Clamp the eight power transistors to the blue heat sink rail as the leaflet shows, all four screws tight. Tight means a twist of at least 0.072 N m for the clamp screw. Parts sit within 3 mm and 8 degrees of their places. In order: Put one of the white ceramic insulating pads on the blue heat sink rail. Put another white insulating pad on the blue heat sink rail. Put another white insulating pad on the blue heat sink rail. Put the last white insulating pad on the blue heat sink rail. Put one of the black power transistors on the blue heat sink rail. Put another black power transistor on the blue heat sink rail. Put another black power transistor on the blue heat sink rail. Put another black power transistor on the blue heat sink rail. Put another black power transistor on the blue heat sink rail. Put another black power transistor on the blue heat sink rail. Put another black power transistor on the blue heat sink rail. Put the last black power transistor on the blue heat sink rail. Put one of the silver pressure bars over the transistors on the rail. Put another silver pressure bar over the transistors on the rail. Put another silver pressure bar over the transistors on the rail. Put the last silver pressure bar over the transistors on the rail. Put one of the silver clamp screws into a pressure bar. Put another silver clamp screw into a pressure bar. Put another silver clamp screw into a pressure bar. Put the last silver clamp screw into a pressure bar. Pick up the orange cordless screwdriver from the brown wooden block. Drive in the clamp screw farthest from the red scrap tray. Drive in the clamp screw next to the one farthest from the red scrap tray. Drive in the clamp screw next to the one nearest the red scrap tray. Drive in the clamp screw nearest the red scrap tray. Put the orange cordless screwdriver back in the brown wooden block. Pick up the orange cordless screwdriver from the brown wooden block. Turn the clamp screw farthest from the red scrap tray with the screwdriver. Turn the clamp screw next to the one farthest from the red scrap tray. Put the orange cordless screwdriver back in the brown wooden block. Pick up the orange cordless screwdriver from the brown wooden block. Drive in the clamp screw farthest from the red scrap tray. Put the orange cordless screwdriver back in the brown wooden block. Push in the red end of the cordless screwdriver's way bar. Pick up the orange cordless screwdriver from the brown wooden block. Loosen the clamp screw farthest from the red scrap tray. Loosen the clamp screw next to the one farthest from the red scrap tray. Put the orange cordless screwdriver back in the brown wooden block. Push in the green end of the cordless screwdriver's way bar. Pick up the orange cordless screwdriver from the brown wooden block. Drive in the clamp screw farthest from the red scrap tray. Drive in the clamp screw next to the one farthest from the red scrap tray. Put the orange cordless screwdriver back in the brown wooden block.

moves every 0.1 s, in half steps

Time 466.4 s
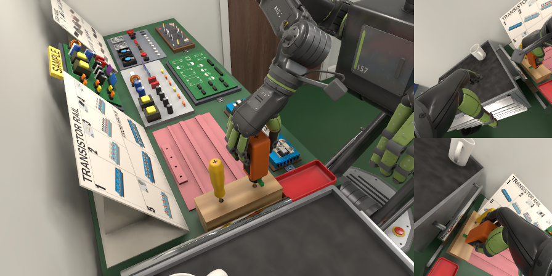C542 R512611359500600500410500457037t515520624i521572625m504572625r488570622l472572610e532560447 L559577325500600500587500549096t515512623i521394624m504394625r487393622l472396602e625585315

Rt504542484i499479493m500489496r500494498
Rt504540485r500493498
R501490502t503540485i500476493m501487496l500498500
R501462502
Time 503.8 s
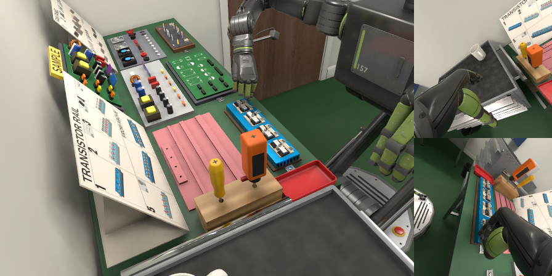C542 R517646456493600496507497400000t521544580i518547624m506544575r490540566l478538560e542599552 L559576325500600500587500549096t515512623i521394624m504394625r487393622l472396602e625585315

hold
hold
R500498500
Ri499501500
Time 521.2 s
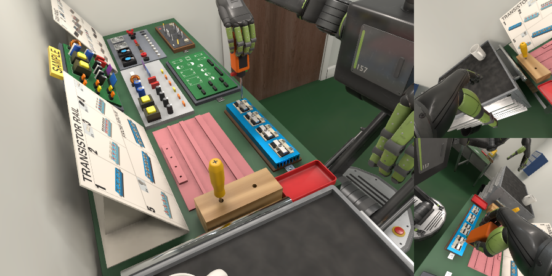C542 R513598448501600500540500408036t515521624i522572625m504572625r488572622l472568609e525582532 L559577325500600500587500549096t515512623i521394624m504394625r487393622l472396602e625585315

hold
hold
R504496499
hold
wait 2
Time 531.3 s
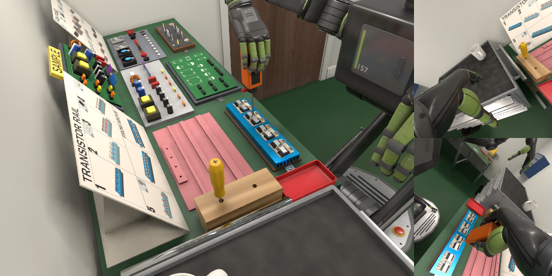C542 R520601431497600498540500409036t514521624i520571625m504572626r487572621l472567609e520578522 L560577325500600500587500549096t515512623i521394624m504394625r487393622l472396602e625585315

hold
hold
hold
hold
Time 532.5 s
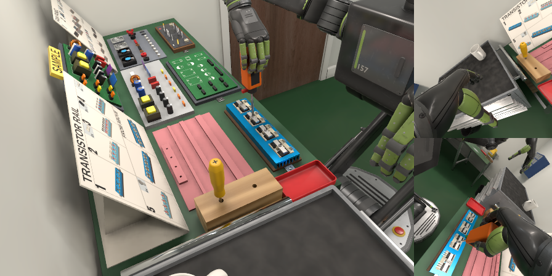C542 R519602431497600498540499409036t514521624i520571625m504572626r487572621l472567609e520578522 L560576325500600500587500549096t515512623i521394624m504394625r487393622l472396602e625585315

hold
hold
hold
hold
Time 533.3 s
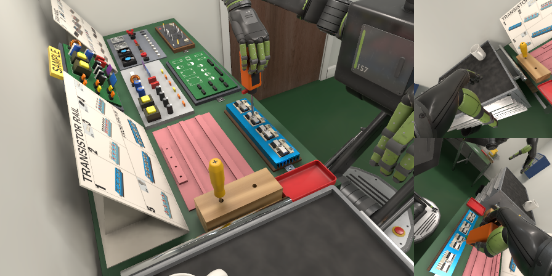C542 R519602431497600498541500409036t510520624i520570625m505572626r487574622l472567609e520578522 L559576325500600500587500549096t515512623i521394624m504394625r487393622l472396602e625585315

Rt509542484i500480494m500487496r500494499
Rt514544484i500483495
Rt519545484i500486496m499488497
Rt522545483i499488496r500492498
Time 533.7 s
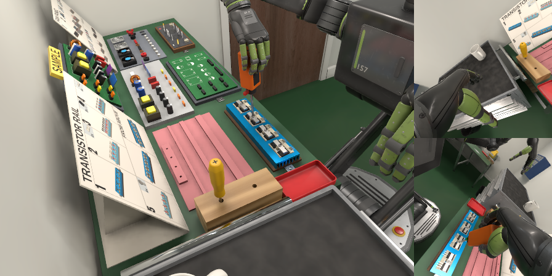C542 R519602431498600498542499409035t502519623i522565624m506572625r487577622l472567609e520578522 L559576325500600500587500549096t515512623i521394624m504394625r487393622l472396602e625585315

Rt523545483
Rt524546483i498487496
Rt525546482r500493499
hold
Rt526546481
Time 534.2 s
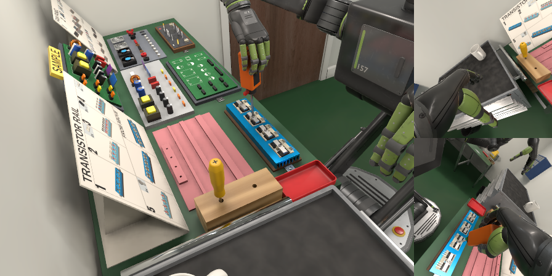C542 R519602431498600498543499410035t504519623i521566624m506572625r487577622l472567609e520578522 L559576325500600500587500549096t515512623i521394624m504394625r487393622l472396602e625585315

hold
hold
hold
R502504501502494501500t524543484i498486496r499494499
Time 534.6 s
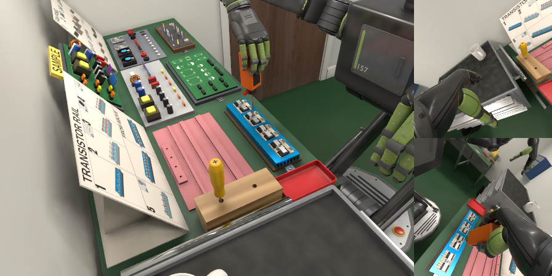C542 R519602431497600498544500410036t508520624i521568625m505573626r487576622l472567609e520578522 L559577325500600500587500549096t515512623i521394624m504394625r487393622l472396602e625585315

R501498502502480501500t522535489i498488497m498489497r499495499
R501498502502476499500t518526494i499492498m498492498
R501500502500476500500t513520495i499493498m499493498
R503498503500474500500t510517497i499494499m499494499r501498500e494498486
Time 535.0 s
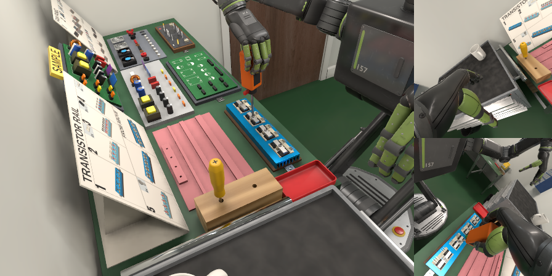C542 R519602431498600498564500423037t517520624i520572625m504572626r486573621l472567609e517579517 L559577325500600500587500549096t515512623i521394624m504394625r487393622l472396602e625585315

R503498503500476500500t507514498m500495499
R501498502502486501500t504512498i500494499
R501500502502496501500t502510498i500494499m500496499r501499500
Rt501509498
Rt500509499i500495499m500497499
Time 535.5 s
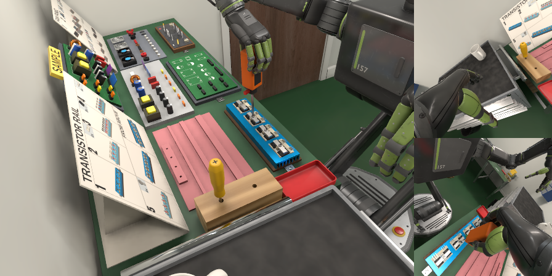C542 R519602431498600498569500428038t518519624i520572625m503572626r487572621l472567609e517579515 L559577325500600500587500549096t515512623i521394624m504394625r487393622l472396602e626585315

Rt500512498i500493499m500496499r501499500
Rt500525494i500486497m500493498r501497500
R502498501t502539486i500479494m500489497r501496499
R502496501t503542483i500477493m501488496r500495499
R501492502t503542483i500476493m501487496
R501482502r500495499l500499500
R502470499t502541483i499475492r500494499
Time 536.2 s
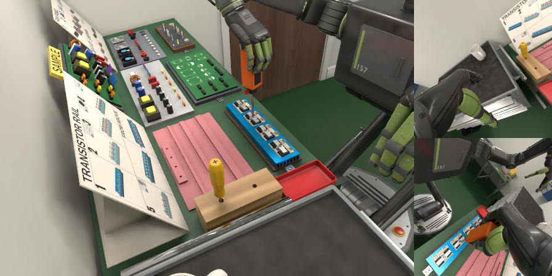C542 R519601432499600499569500428036t518522624i521572626m504572626r488572622l472567609e517578515 L559577325500600500587500549096t515512623i521394624m504394625r487393622l472396602e626585315

R505458485499502502500
R503452470499506502500
R502460459500518500500
R501474456500530500500t500541483e504472480
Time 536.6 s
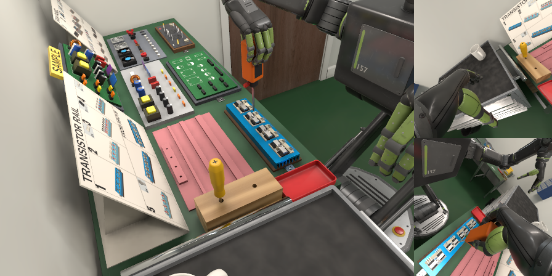C542 R519593426498600499564500423035t518522624i520572625m503572626r487571622l472566609e516574509 L559577325500600500587500549096t515512623i521394624m504394625r487393622l472396602e626585315

R499482456499536502500e507472485
R499484454499538502500e506474481
R500486452499538502500e504476478
R500488452499536502500e505474476
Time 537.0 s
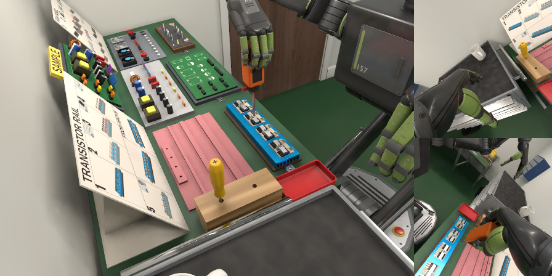C542 R518590415497600500540501408035t518522624i520572625m503572626r487571622l472566609e517568505 L559577325500600500587500549096t515512623i521394624m504394625r487393622l472396602e626585315

R500488452499536502500t499541483r501494498e508472475
R498488451499538502500e510470474
R496488451499538502500e511470470
R496490451498536501500e512470468
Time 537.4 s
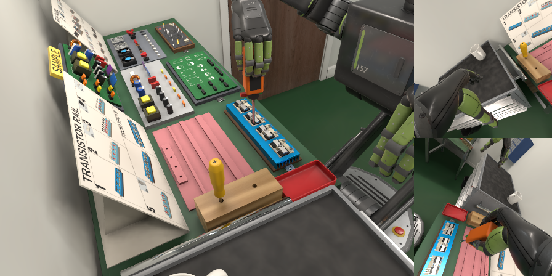C542 R517588404497600501513502401035t517522624i520572625m503572626r487572621l472566609e519561499 L559577325500600500587500549096t515512623i521394624m504394625r487393622l472396602e626585315

R497492453498536501500e514468467
R499494454499538502500e515466463
R501492454499538502500e518466460
R501492456499536502500t499541483m501486495e521468458
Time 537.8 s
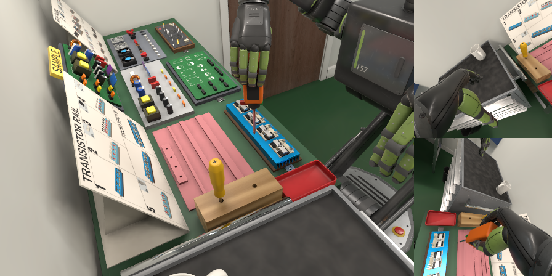C542 R517587393497600502484501401035t517522624i520572625m503572626r488572621l472566609e523554490 L559577325500600500587500549096t515512623i521394624m504394625r487393622l472396602e626585315

R499496454500536500500e523470453
R496498451500538500500e525470445
R497498449499538502500e528472442
R498496451499536502500e531476440
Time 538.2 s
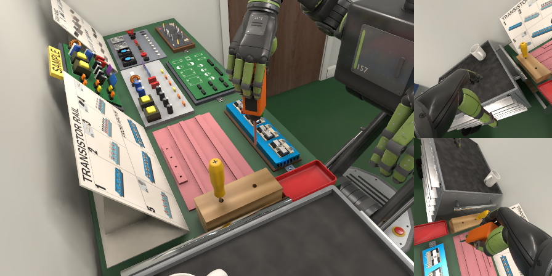C542 R516588382497600503457502410036t516522624i520572625m504572626r487572621l472566609e528547479 L559577325500600500587500549096t515512623i521394624m504394625r487393622l472396602e626585315

R499498454499536502500e532480436
R497498453499538502500e534484435
R495500455499538502500e535490431
R493504454499536502500e534498429
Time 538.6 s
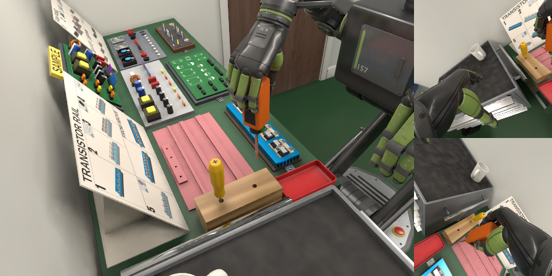C542 R515588371498600504434502425036t515522624i520572625m504572626r487572621l472566609e535544464 L559577325500600500587500549096t515512623i521394624m504394625r487393622l472396602e625585315

R491506453499536502500e535504425
R491506453499536502500e528518423
R490510457499528502500e515532431
R489512467499520502500e506536445
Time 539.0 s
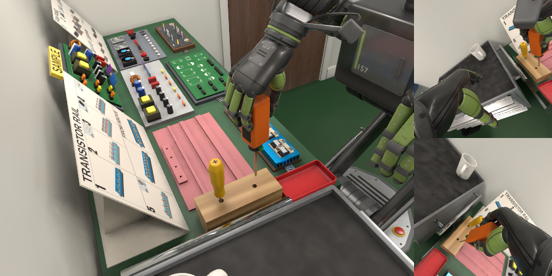C542 R513591360498600505417501444036t515522624i520572625m504572626r488572621l472566609e541548449 L559577324500600500587500549096t515512623i521394624m504394625r487393622l472396602e625585315

R492508485
R499500498500502500500t499541483
R501494504500500500500
hold
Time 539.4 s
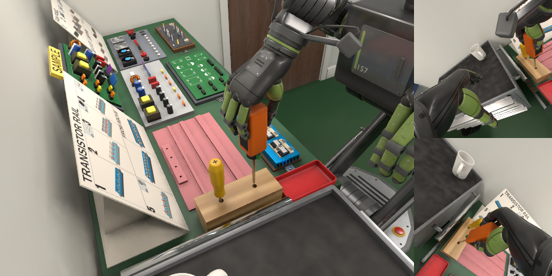C542 R512592357498600505414501448036t514521624i520572625m504572626r487573621l472566609e541551445 L559577325500600500587500549096t515512623i521394624m504394625r487393622l472396602e625585315

hold
R501496502
R501496504
hold
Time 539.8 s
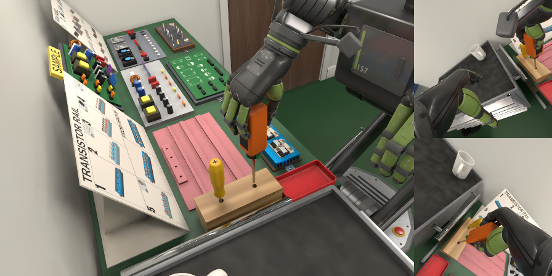C542 R512592358498600505414501448036t513521624i520571625m504572626r487573622l472566609e541551445 L559577324500600500587500549096t515512623i521394624m504394625r487393622l472396602e625585315

hold
R501494504t502541484i500476493r501493498
hold
hold
R503506503
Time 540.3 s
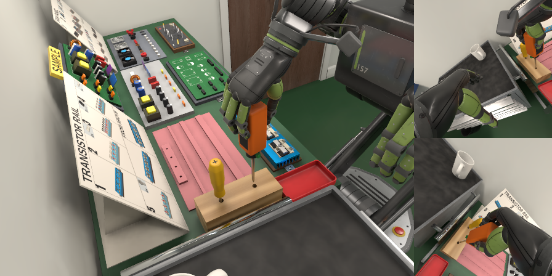C542 R512592358498600505414501448036t513521624i521571626m504572626r488573621l472566609e541551445 L559577324500600500587500549096t515512623i521394624m504394625r487393622l472396602e625585315

R505514504
R505516504e486514498
R501516502e482520497
R501536502t503541483r500494499e476528497
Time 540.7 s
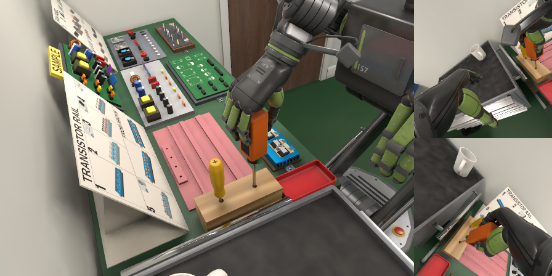C542 R512597358498600505414501448036t513521624i521571626m504572626r488573621l472566609e538553446 L559577325500600500587500549096t515512623i521394624m504394625r487393622l472396602e625585315

R501556502501500502500e470538497
R501554502e472540496
R503540503e478536496
R503528503e480534496
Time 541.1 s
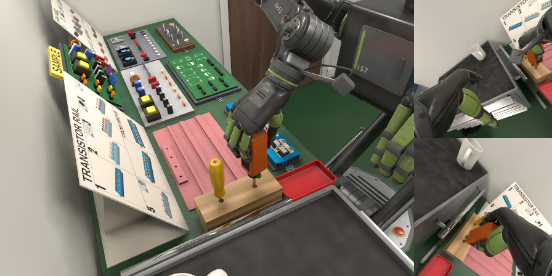C542 R512609358497600506414501448036t513521624i521571626m504572626r488573622l472566609e532561446 L559577324500600500587500549096t515512623i521394624m504394625r487393622l472396602e625585315

R503522503e482530497
R503514505t504541483i499476492r501493498
R501502504
R501496502
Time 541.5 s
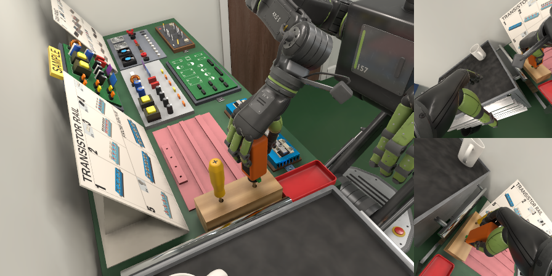C542 R512611358497600505414501448036t514521624i520571626m504572626r488573621l472566609e529565446 L559577325500600500587500549096t515512623i521394624m504394625r487393622l472396602e626585315

hold
R501498502t502532490i500482495m501490497r500496499
Rt500511498i500494499m500496499r500499500
R501496504t500499500i500501500m500501500r500501500l500501500
R501492504t500497500i500503500m500503500r500503500l500504500
R499484502t500496500i500505500m500505500r500505500l500506500e499508498
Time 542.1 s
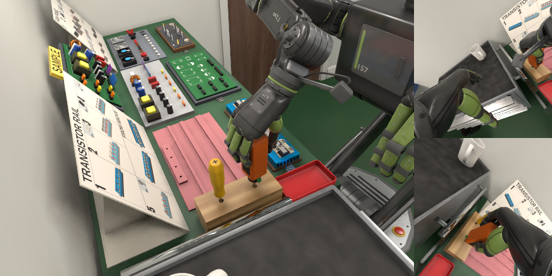C542 R512611358497600506414501448041t515518625i520574626m504574626r488574621l472568609e529565446 L559577325500600500587500549096t515512623i521394624m504394625r487393622l472396602e625585315

R501464502t500487499i500515499m500514499r500514500l500517500e502506494
R503450503t500489500i501510500m500510500r500509500l501515500
R504438501t500494500i501505500m500505500
R505434506t501500500l500504499
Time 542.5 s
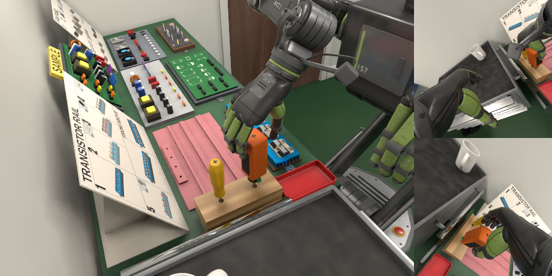C542 R513601358497600506414500448063t514507624i521585625m504585626r488585621l473585610e531563445 L559577325500600500587500549096t515512623i521394624m504394625r487393622l472396602e625585315

R503442526500492500500
R499454550498484499500t500502500
R501468565499476498500t500501500l500501500
R504476568499468498500
